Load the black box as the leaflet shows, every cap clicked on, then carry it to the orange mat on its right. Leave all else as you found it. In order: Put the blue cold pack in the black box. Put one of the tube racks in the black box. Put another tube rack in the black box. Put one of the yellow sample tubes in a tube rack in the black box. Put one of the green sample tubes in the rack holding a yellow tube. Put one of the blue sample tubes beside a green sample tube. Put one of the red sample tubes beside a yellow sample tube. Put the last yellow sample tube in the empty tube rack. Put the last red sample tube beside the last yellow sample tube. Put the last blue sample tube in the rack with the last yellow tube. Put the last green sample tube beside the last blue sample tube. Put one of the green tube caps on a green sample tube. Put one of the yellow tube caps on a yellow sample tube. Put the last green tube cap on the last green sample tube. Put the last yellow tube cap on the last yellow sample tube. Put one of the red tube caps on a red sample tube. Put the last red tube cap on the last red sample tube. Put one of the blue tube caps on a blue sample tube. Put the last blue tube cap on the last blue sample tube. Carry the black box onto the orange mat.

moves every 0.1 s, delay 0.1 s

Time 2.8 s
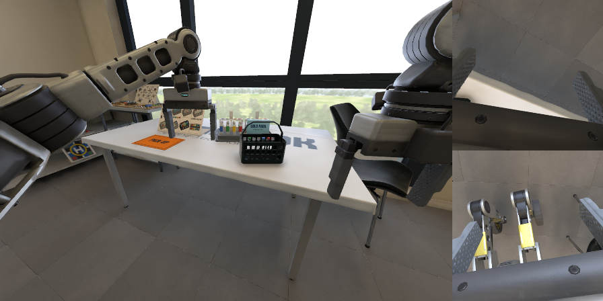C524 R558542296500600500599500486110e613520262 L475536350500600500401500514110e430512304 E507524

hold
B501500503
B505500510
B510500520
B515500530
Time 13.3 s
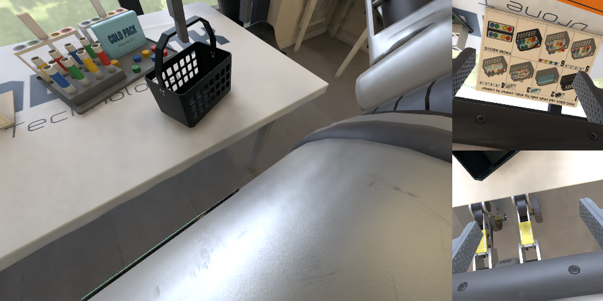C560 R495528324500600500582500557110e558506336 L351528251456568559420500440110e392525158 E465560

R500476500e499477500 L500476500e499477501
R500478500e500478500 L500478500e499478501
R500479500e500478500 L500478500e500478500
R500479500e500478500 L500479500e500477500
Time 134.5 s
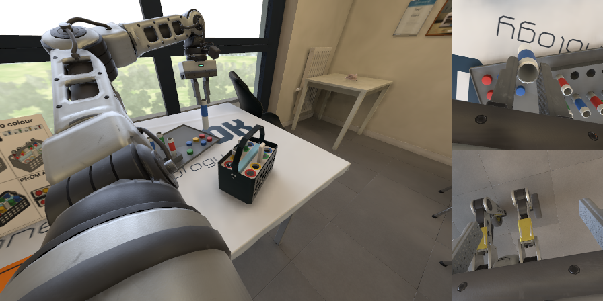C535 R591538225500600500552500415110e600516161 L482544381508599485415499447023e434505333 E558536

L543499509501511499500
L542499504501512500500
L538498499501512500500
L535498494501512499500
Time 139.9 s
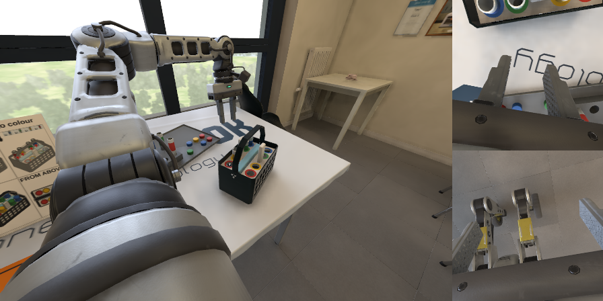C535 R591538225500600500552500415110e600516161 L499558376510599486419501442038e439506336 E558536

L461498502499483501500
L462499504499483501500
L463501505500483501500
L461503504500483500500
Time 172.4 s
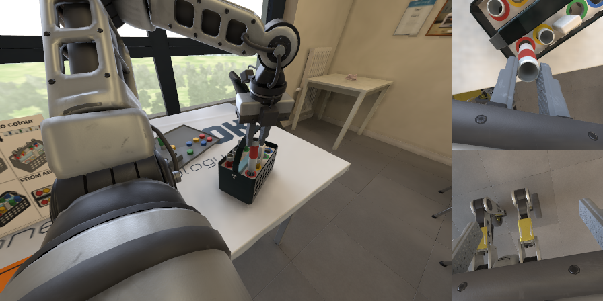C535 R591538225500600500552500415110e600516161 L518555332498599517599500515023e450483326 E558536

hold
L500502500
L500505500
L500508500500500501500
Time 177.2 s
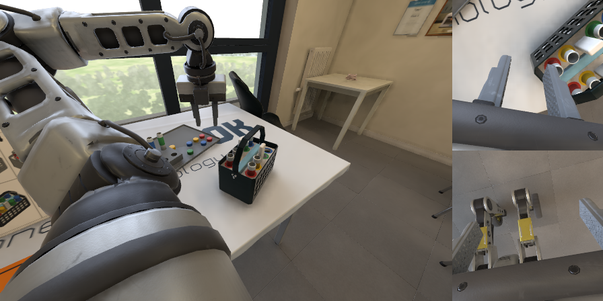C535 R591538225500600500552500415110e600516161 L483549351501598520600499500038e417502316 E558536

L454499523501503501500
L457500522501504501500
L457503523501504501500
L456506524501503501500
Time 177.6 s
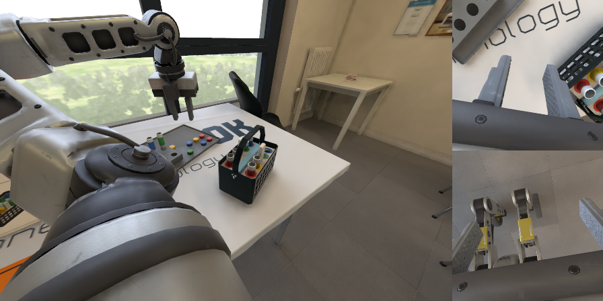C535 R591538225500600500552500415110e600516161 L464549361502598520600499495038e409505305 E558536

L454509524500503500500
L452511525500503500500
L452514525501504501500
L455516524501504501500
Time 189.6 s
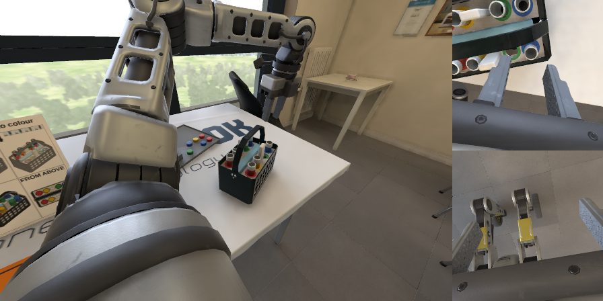C535 R591538225500600500552500415110e600516161 L534550363493599508586501551038e469493338 E558536

L458499510491509496500
L455499512491510496500
L452499513491510497500
L450500514491509497500e469535503
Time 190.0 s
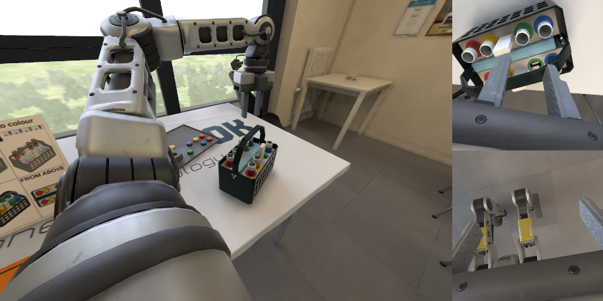C535 R591538225500600500552500415110e600516161 L517550367500600495592502539038e452502340 E558536

L450500515490509497500
L450500514490509497500e479523498
L451499512491509497500e482513495
L453498511492509497500e485505493
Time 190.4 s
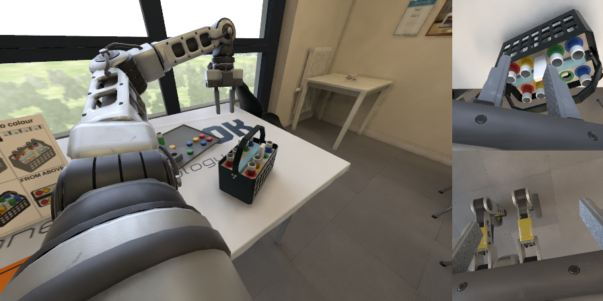C536 R591538225500600500552500415110e600516161 L496550373504598481597501525038e440516340 E558536

L453500512495509499500e487496491
L453502512498509500500e486489489
L451504512500509501500e486483486
L448506513501509501500e489478485
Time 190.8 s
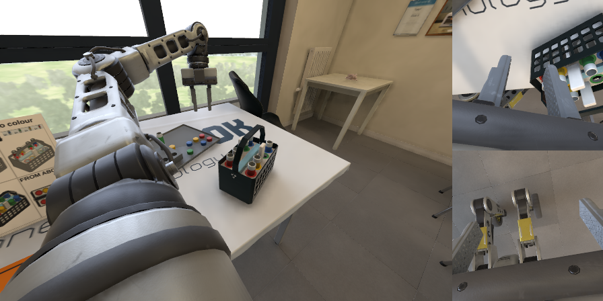C536 R591538225500600500552500415110e600516161 L477550378504596472599499511038e434516337 E558536

L448509515501509501500e494477488
L449511516500509501500e501480493
L451513515500509501500e504483496
L454514513501509501500e505489498
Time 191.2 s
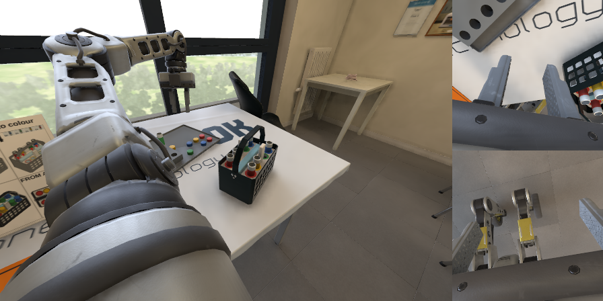C535 R591538225500600500552500415110e600516161 L458553384501596472600499500038e431508332 E558536

L457514512501509501500
L461517512501509500500
L466519511500509500500
L472520509500510501500
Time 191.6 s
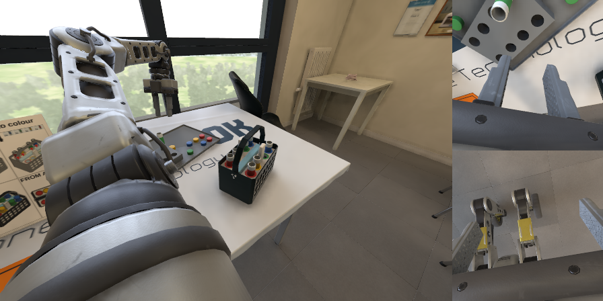C535 R591538225500600500552500415110e600516161 L439559389497596472599500487038e432508333 E558536

L481520506500510501500
L488521504501508500500
L494522501501505500500
L498522499
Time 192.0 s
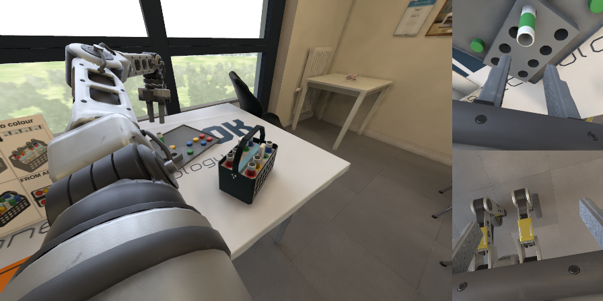C535 R591538225500600500552500415110e600516161 L428569393493596473596499472038e432513335 E558536

L500519499
L500514500
L499507501
hold
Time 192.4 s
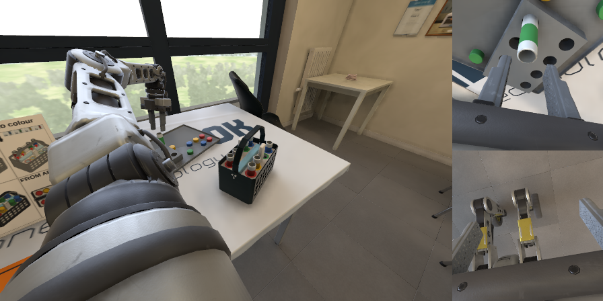C535 R591538225500600500552500415110e600516161 L427577392492596474595500470038e431515335 E558536

hold
hold
L501503500
L501506500
L500511500
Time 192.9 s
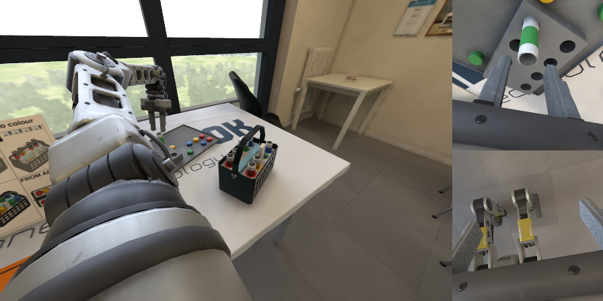C535 R591538225500600500552500415110e600516161 L427578393492596474595500470038e431516335 E558536

L500514499499499500500
L500512499
L499508500
L499504500
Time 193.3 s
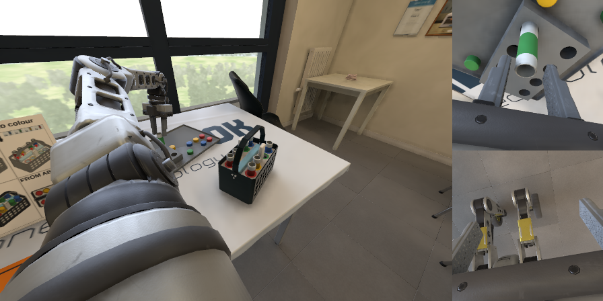C535 R591538225500600500552500415110e600516161 L427582392492596473596499471038e431518336 E558536

hold
hold
hold
L500500500500500500462
hold
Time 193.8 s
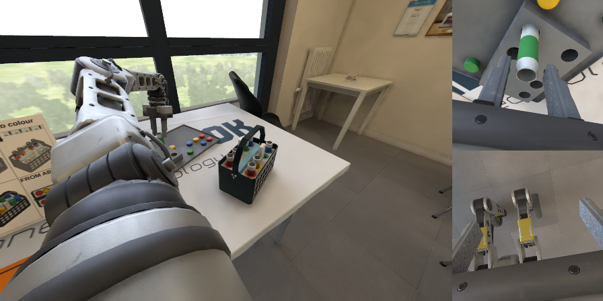C535 R591538225500600500552500415110e600516161 L427584392492596473596500471038e431518336 E558536

hold
hold
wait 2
L500496500
L500492501
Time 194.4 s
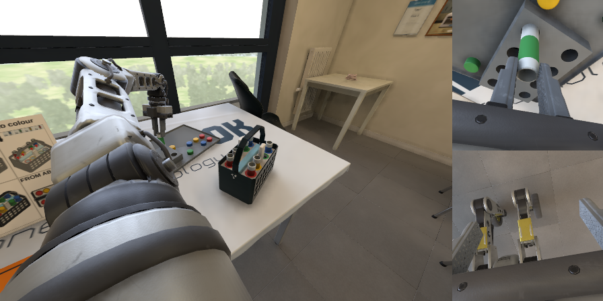C535 R591538225500600500552500415110e600516161 L427584392492596473596500471023e431518336 E558536

L499485501
L499480500
L499474500
L499469500
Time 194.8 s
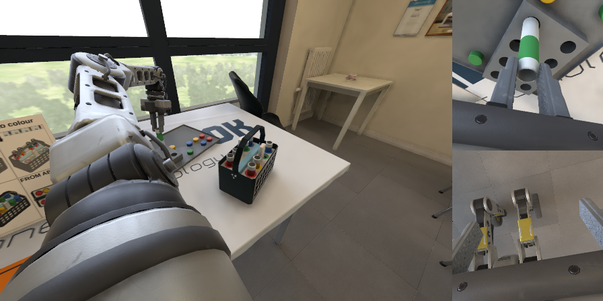C535 R591538225500600500552500415110e600516161 L427577393492596473596500471023e431516336 E558536

L501461500
L502454500
L503455499500501501500
L505462498500502500500
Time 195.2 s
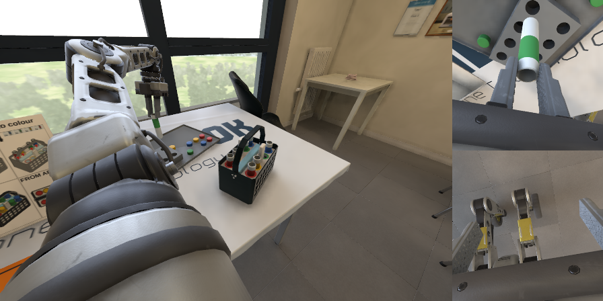C535 R591538225500600500552500415110e600516161 L427559393492596473596500471023e433511335 E558536

L509471498500505500500
L513478498500508500500
L520482497500509500500e509481496
L527483497500509500500
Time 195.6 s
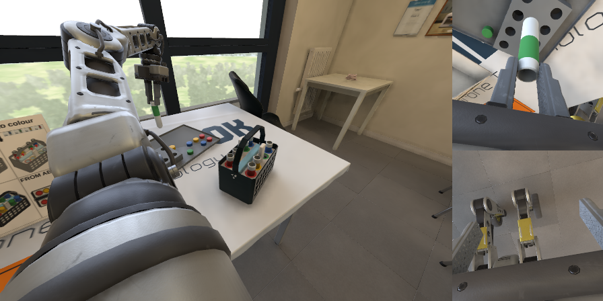C535 R591538225500600500552500415110e600516161 L432548392489596474593500463023e436505334 E558536

L534483496500509500500e514477495
L539484495500509499500
L543486493500509499500
L547487491500509499500
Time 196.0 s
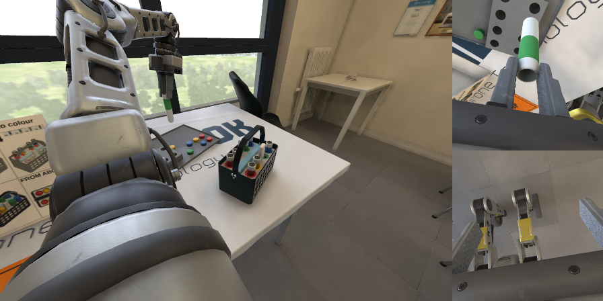C535 R591538225500600500552500415110e600516161 L447541390486596476587500450023e442495332 E558536

L550487490500509500500
L552488489500509500500
L553490489500509499500
L554491489499509499500
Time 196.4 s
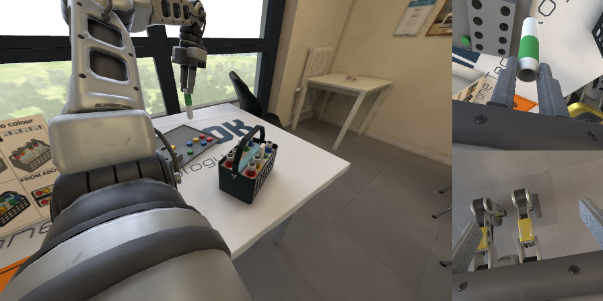C535 R591538225500600500552500415110e600516161 L468535385482596478579501439023e449489331 E558536

L554492488500509499500
L552494486500509499500
L548494484500509499500
L545494483500509499500
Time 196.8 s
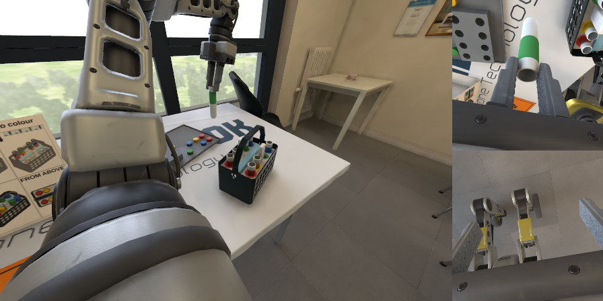C535 R591538225500600500552500415110e600516161 L490532379480596481570500428023e460485330 E558536

L541494482500509500500
L538494480500509500500e517495497
L536494479500508499500e512499500
L536495477500508499500
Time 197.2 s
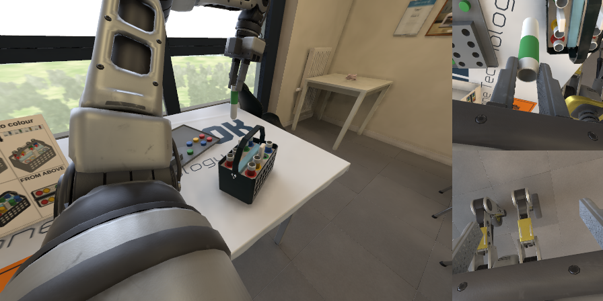C535 R591538225500600500552500415110e600516161 L508530371478596484560500420023e469481329 E558536

L536496476500509500500e515499499
L536497475500509500500e515503502
L538502475499506500500e517506505
L538508476499503500500e520507505
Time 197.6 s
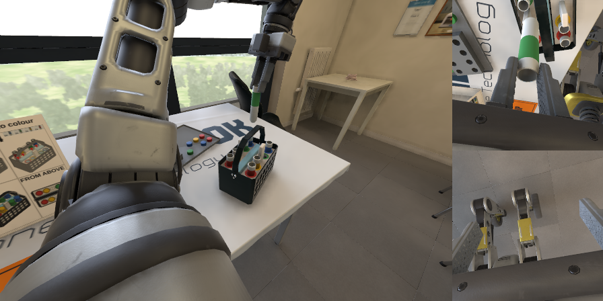C535 R591538225500600500552500415110e600516161 L523528360476596487549500413023e475481329 E558536

L527519483e512511508
L513530492500500499500
L503540498e495514512
L500545500
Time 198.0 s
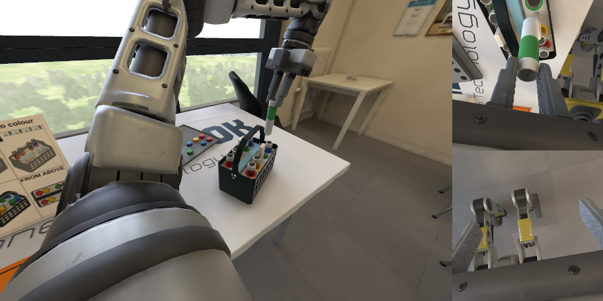C535 R591538225500600500552500415110e600516161 L533536354475596487548500412023e481485332 E558536

L500541500
L500531500
L500519500
L499511501
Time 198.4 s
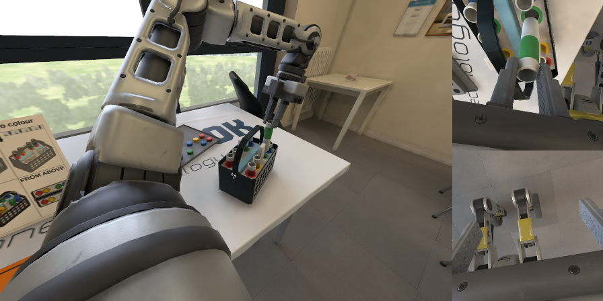C535 R591538225500600500552500415110e600516161 L533553354476596487548500412023e480490336 E558536

hold
L500501500
hold
hold
L500502500
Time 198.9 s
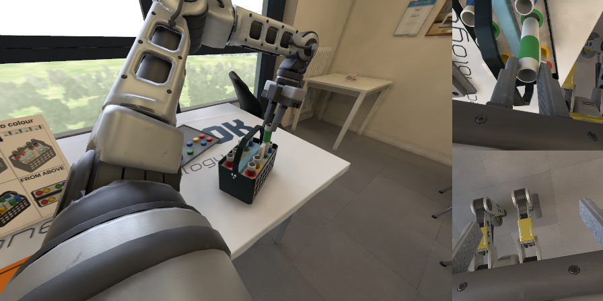C535 R591538225500600500552500415110e600516161 L533555354476596487548500412023e479491336 E558536

L500504499499500501500
L500508499
L500510500
L499513500499500500500
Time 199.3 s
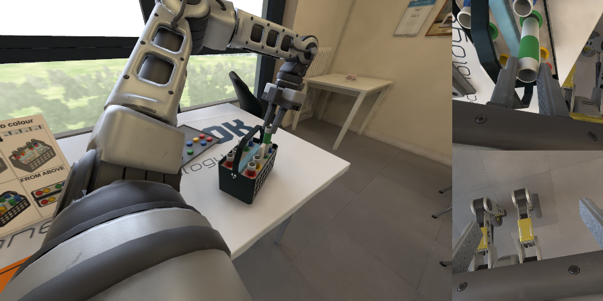C535 R591538225500600500552500415110e600516161 L533558354475596486548499412023e480492337 E558536

L500515500
L501518500
L501521499
L500523500
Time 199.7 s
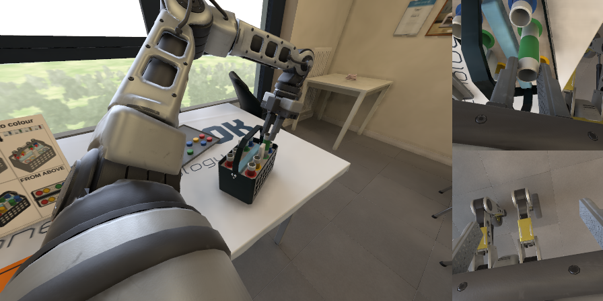C535 R591538225500600500552500415110e600516161 L533565354475596485548499412023e481494338 E558536

L499523501
L499520500
L499515499
L500510499
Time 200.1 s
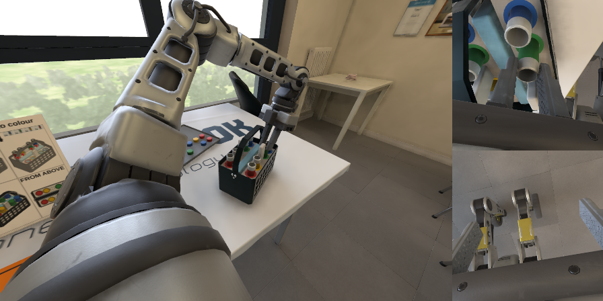C535 R591538225500600500552500415110e600516161 L533574354475596485548499412023e482497339 E558536

L501506500
hold
hold
hold
L500500500500500500514
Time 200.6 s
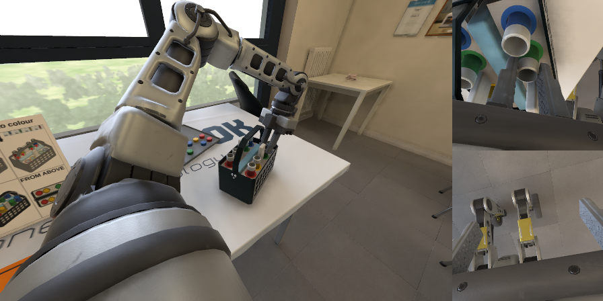C535 R591538225500600500552500415110e600516161 L533576354475596485548499412023e483498340 E558536

L500500500500500500505
hold
hold
hold
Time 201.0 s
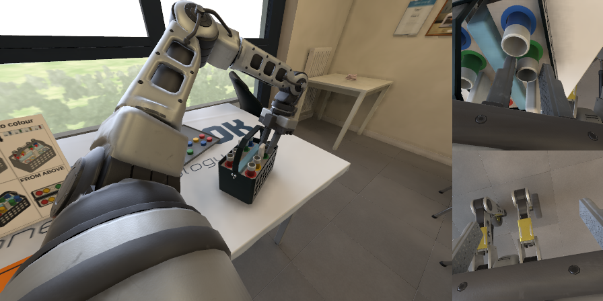C535 R591538225500600500552500415110e600516161 L533576354475596485548499412028e483498340 E558536

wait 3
L500497500
L501492500
L503484501
L506476502
L506466503e501492495
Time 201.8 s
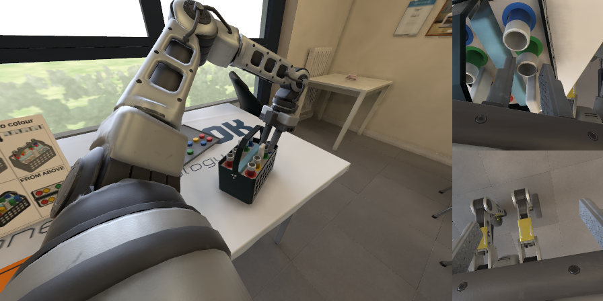C535 R591538225500600500552500415110e600516161 L533573354475596485548499412028e483497339 E558536

L504458503500500500510
L501459502500498500500
L498466501500495501500
L490480504500490501500
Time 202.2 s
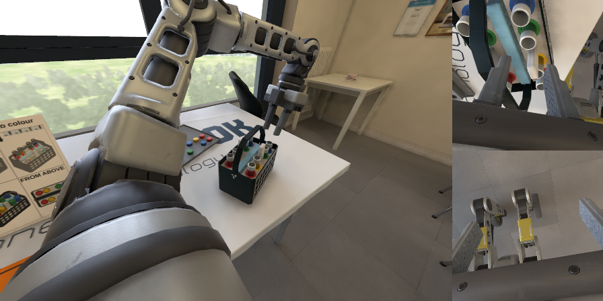C535 R591538225500600500552500415110e600516161 L535556355476596485549498413038e483492337 E558536

L481491509499485501500
L471498514499483500500
L465499517499483500500
L462499518499483500500
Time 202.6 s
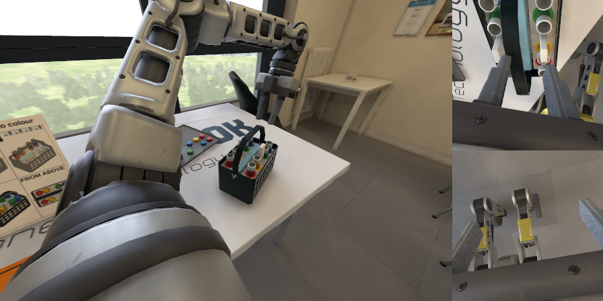C535 R591538225500600500552500415110e600516161 L528551359478596480565498424038e476491337 E558536

L462499518499483501500
L465501516500483501500
L469503515500482501500e474512503
L471505514499482501500
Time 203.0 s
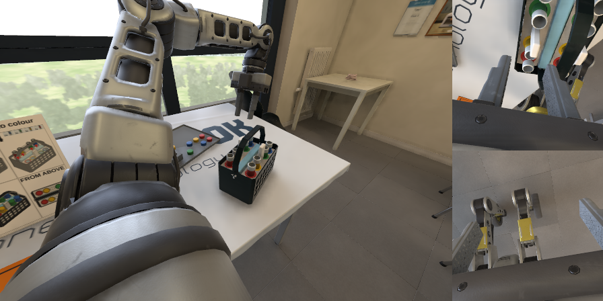C535 R591538225500600500552500415110e600516161 L512551366484595474582498443038e463494338 E558536

L471509514499483501500
L472512513500483501500
L472516513500483501500
L472519513499483500500
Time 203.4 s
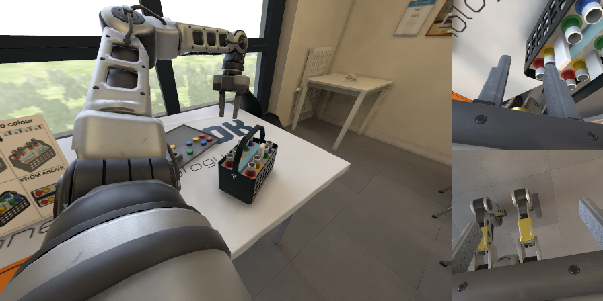C535 R591538225500600500552500415110e600516161 L500554372491595470594498466038e452500339 E558536

L472521514499483500500
L472523514500483501500
L472524514500483501500
L471523513499483501500
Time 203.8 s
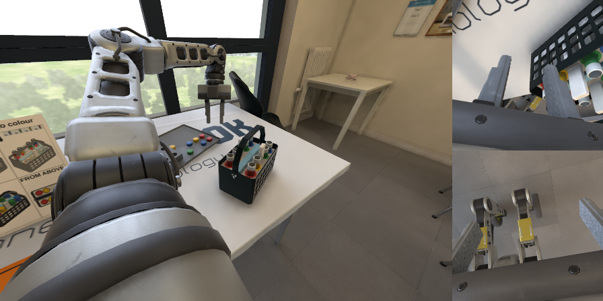C535 R591538225500600500552500415110e600516161 L488563378499595467600498491038e444508340 E558536

L469523514499483501500
L466526516500484501500
L464530518500484500500
L464533519499485500500
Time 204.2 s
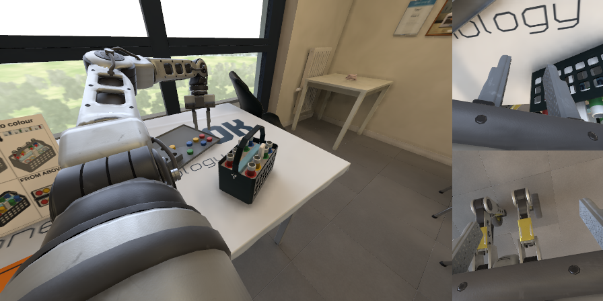C535 R591538225500600500552500415110e600516161 L475573385507594467599499516038e437516339 E558536

L466535518499485501500
L472536515500485501500
L479534511500485501500
L489530506500490501500
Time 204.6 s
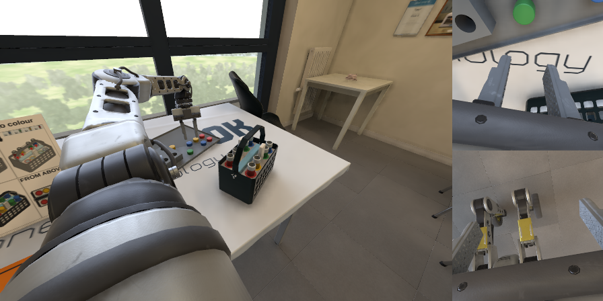C535 R591538225500600500552500415110e600516161 L461588392514594468592499538038e436524340 E558536

L496527502
L500520501
L500513501
L500506501
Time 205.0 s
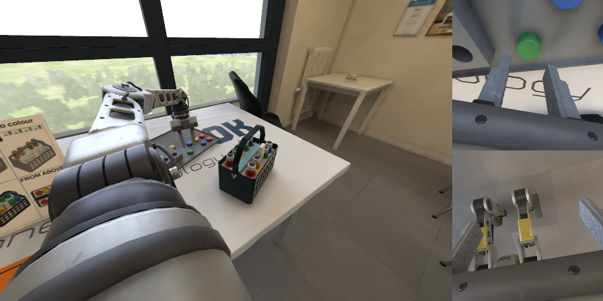C535 R591538225500600500552500415110e600516161 L458599394516594469589500546038e436532341 E558536

hold
hold
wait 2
L500503500
L499507500500499500500
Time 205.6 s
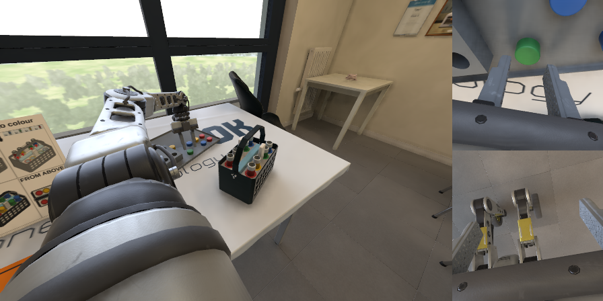C535 R591538225500600500552500415110e600516161 L458601394516594469589500546038e436534341 E558536

L499511500
L498513500
L499512500
L499508500
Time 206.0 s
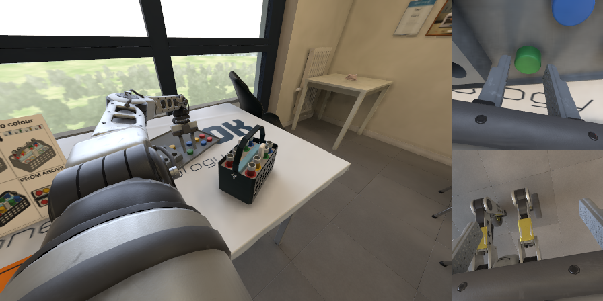C535 R591538225500600500552500415110e600516161 L457605394516594470588500547038e437537341 E558536

L500504500
hold
hold
hold
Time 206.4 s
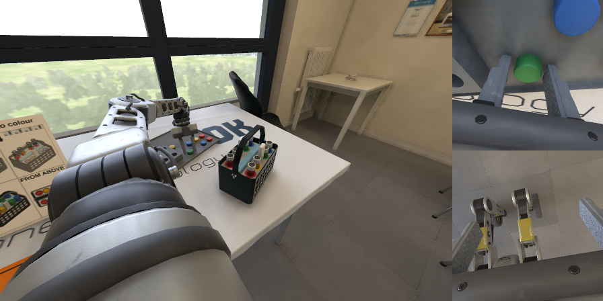C535 R591538225500600500552500415110e600516161 L457607394516594470588500547038e437539341 E558536

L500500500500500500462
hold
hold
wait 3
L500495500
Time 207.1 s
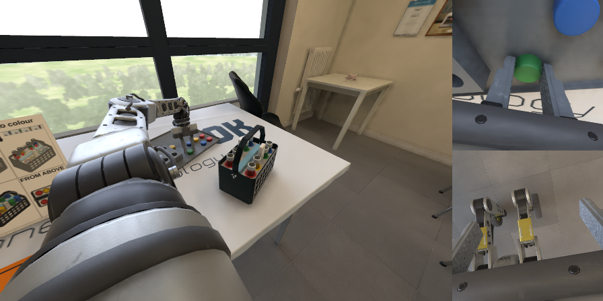C535 R591538225500600500552500415110e600516161 L457607394516594470588500547029e437539341 E558536

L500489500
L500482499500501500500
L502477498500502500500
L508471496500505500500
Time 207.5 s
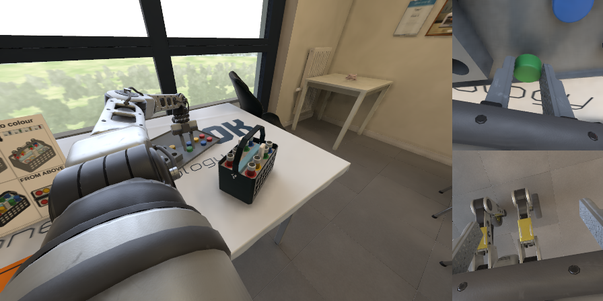C535 R591538225500600500552500415110e600516161 L457602394516594470589500546029e437534341 E558536

L516468492500507500500
L524466488500508500500
L530465485500509500500
L535465483499509500500
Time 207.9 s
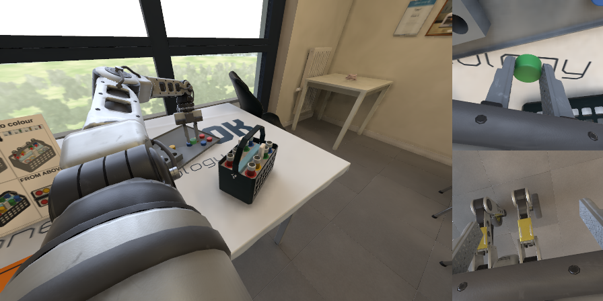C535 R591538225500600500552500415110e600516161 L465588390512594469593500537029e436522340 E558536

L538465483499508499500
L538466484500508499500
L536467486500509500500
L535468488499510500500
